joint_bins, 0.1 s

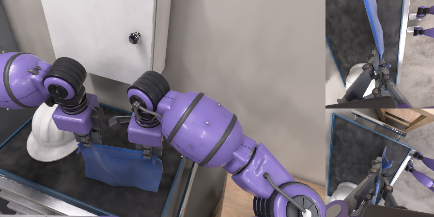R joints 132 68 -64 111 -70 102 -23, 505 -74 1192, 14 2 -99, -98 -17 -15, 2. L joints 131 72 -61 117 112 -105 -1, 475 101 1192, 15 3 -99, -97 -17 -15, 0. Torso joints 405. Camera 112 -208 1740, 72 19 -67, 33 -94 8

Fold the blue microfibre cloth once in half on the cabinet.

128 129 129 129 129 128 129 11 132 129 124 129 130 130 128 0 128
